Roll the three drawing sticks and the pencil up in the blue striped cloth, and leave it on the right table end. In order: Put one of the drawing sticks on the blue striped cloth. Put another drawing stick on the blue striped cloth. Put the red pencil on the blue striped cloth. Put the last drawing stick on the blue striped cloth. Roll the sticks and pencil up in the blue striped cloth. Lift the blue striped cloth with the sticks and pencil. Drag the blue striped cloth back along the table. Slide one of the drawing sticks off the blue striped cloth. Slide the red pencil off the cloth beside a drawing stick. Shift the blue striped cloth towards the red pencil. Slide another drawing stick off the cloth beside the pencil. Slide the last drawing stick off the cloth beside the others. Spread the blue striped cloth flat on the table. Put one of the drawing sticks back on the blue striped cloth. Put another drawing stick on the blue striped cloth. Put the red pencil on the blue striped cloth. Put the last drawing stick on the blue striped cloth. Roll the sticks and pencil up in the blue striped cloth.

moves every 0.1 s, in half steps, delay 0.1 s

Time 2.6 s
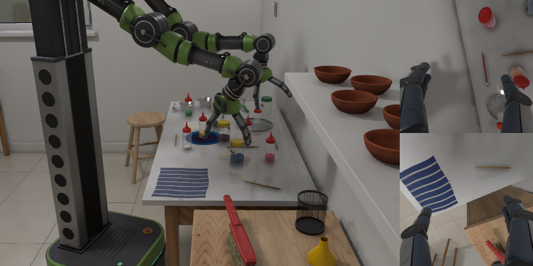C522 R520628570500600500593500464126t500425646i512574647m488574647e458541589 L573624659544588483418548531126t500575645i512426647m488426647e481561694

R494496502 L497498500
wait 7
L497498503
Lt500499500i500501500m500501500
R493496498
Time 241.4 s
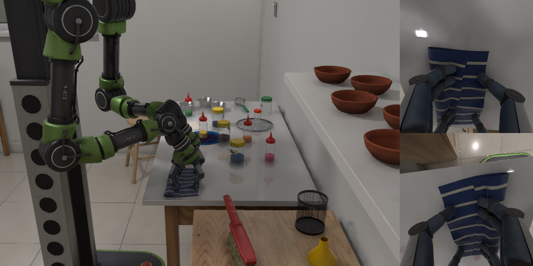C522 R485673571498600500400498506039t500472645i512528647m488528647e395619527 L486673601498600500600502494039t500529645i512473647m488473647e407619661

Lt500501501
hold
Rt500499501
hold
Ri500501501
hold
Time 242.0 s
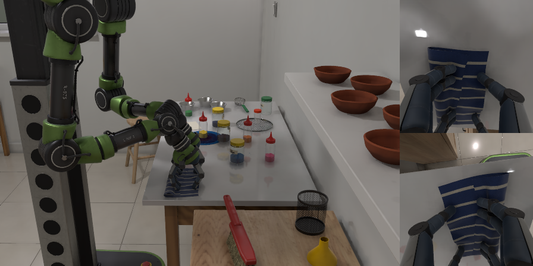C522 R485673571498600500400498506039t500472646i512528646m488527646e395619527 L486673601498600500600502494039t500529645i512473647m488473647e407619661

R497504500t500497501i500502501m500502501 Lt500503501i500498500m500498500
R494504499i500501500 L497504500
R494504499500500503500t500494501i500503500m500504501 L496504501500500503500t500505501i500496500m500497500
R494504499t500494500m500503500 L493504501t500506501
R494504499t500493500i500504500m500504500 L493502501t500507500i500496500m500496500
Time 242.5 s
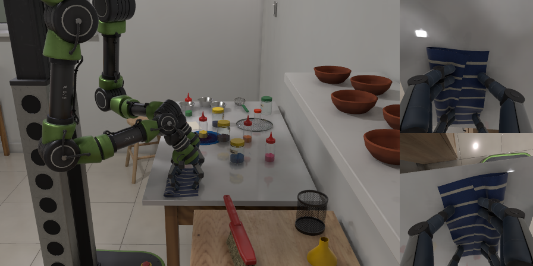C522 R485673571498600500400498506043t500470646i512530647m488530647e395619527 L486673601498600500600502494042t500530646i512470647m488470647e407619661

R494504499500500503500t500493500 Lt500507500m500497500
R493502501t500492500i500504500m500504500 L496504501500500503500t500508500i500496500m500496500
R493502501 L494504502
R494504499500500503500t500493500i500504500m500504500 L493502501t500507500i500496500m500496500
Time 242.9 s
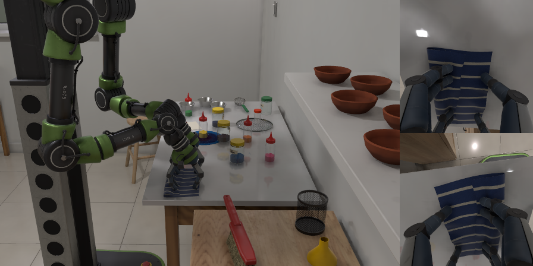C522 R484673571497600500400497506053t500463645i512533647m488533647e395619527 L485673601497600500600503494052t500536646i512467647m488467647e406619661

R494504499 L493504501m500496500
R494502499 L493504501500498503500m500496500
Ri500501500 Lm500498500
Rt500497500i500499500m500499500 Lt500499500i500502500m500502500
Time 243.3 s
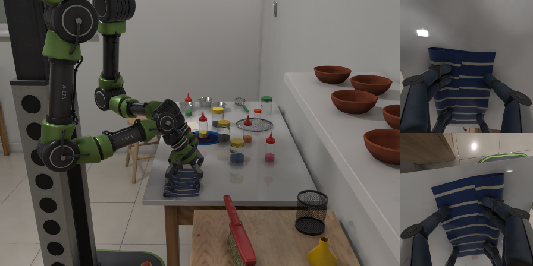C522 R483673571496600500400496506060t500459645i512536647m488536647e394619527 L484673601497600500600503494060t500541645i512464647m488464647e406619662

Rt500504500i500497500m500497500 L498504501501500502500t500494499i500505499m500505499
Rt500508499i500494499m500494499 Lt500489499i500508499m500508499
Rt500511499i500493499m500493499 Lt500489499i500507499m500508499
Rm500494499 L498502501
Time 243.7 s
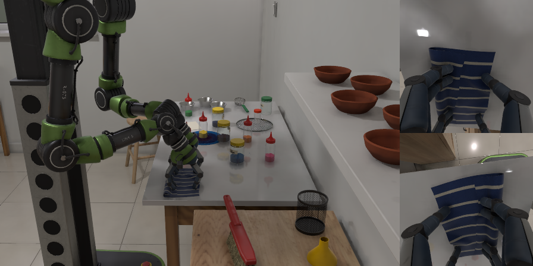C522 R483673571496600500400496506053t500463645i512532646m488533646e394619526 L484673601497600500600503495049t500535645i512469646m488469646e406619662

Ri500496500 Li500503500m500504500
Rt500502501i500497500m500497500 Li500503500
Lt500500501i500502501
Rt500500501
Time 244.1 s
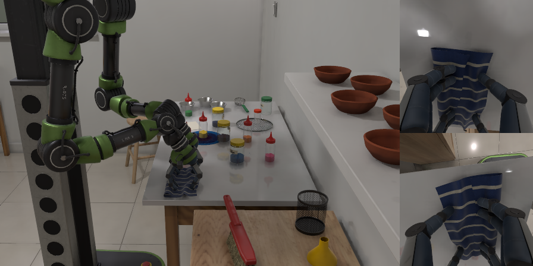C522 R483673571496600500400496506042t500469645i512527646m488528646e394619527 L484673601496600500600504495039t500530644i512473646m488474646e406619662

Lm500500501
hold
Lm500501501
hold
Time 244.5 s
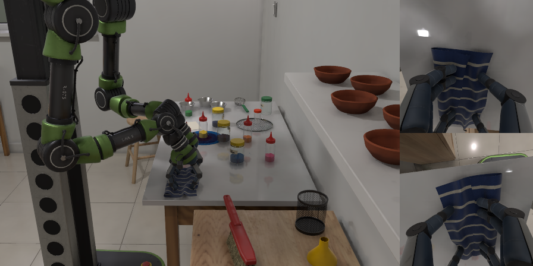C522 R483673571496600500400496506041t500469645i512527646m488527646e394619527 L484673601496600500600504495039t500530645i512474647m488474646e406619662

hold
hold
Rt500499500
hold
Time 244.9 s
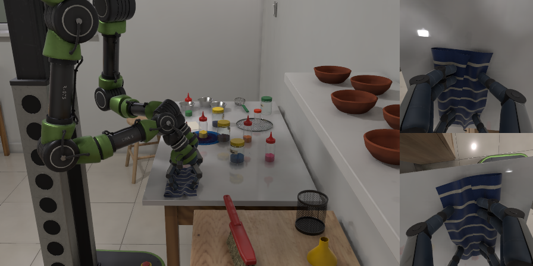C522 R483673571496600500400496506041t500469645i512527646m488527646e394619527 L484673601496600500600504495038t500530645i512474647m488475647e406619662

hold
hold
hold
hold
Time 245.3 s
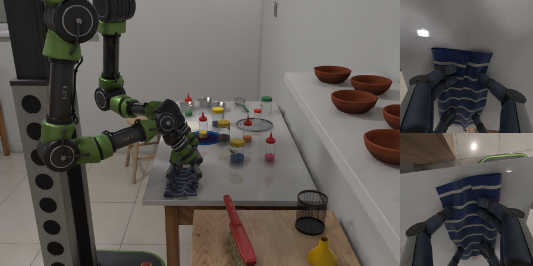C522 R483673571496600500400496506041t500469645i512527646m488527646e394619527 L484673601496600500600504495038t500530645i512474647m488475647e406619662

hold
hold
hold
hold
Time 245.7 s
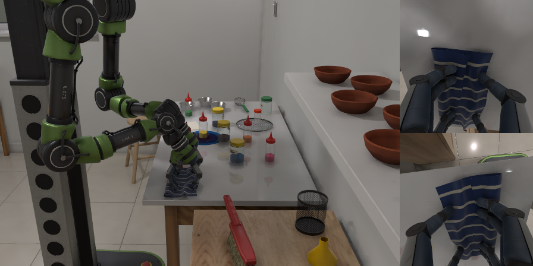C522 R483673571496600500400496506041t500469645i512527646m488527646e394619527 L484673601496600500600504495038t500530645i512474647m488475647e406619662

hold
hold
hold
hold
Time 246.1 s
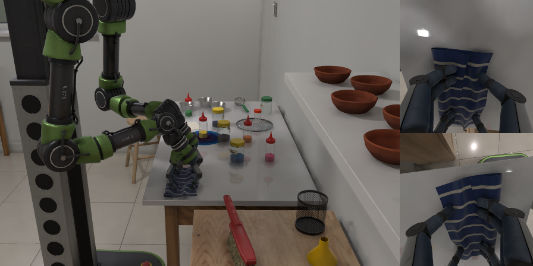C522 R483673571496600500400496506041t500469645i512527646m488527646e394619527 L484673601496600500600504495038t500530645i512474647m488475647e406619662

hold
hold
hold
hold
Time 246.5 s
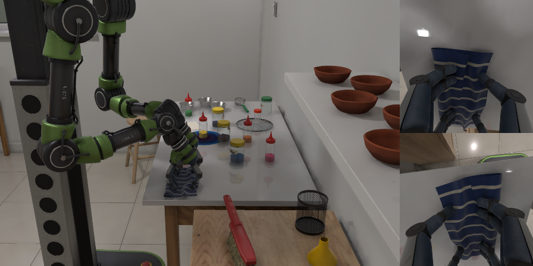C522 R483673571496600500400496506041t500469645i512527646m488527646e394619527 L484673601496600500600504495038t500530645i512474647m488475647e406619662

hold
hold
hold
hold
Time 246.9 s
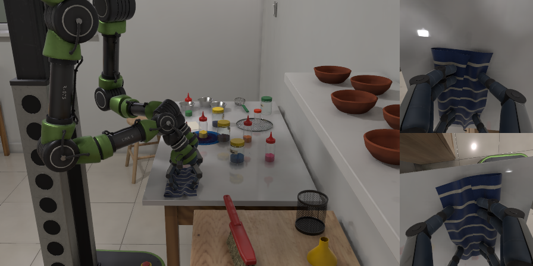C522 R483673571496600500400496506041t500469645i512527646m488527646e394619527 L484673601496600500600504495038t500530645i512474647m488475647e406619662

hold
hold
hold
hold
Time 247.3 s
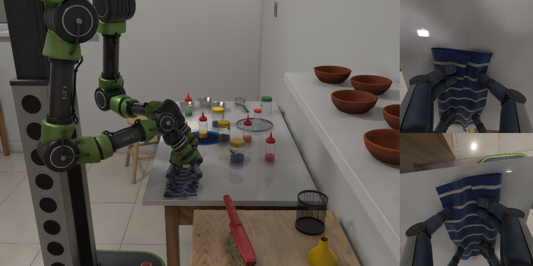C522 R483673571496600500400496506041t500469645i512527646m488527646e394619527 L484673601496600500600504495038t500530645i512474647m488475647e406619662

hold
R497502500
R494502499t500498501i500503501m500503501 L496502501t500501501i500499500m500498500
Rt500494501i500508501m500508501 L493502501t500508501i500491500m500490500
Rt500497501i500507501m500507501 L491502502t500503501i500494500m500494500
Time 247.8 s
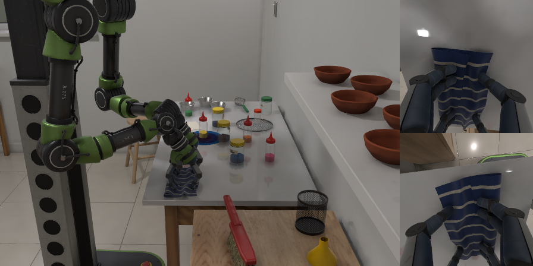C522 R482673571496600500400496506043t500468645i512528646m488528646e394619526 L484673601496600500600504495040t500530645i512473647m488474647e406619662

R497502500t500491500i500511500m500511500 L491502502t500511500i500488500m500487500
R497502500t500490500 L493502501t500513500i500489500m500489500
R497502500t500490500 Lt500514500i500491500
Rt500492500 L497500500t500511500
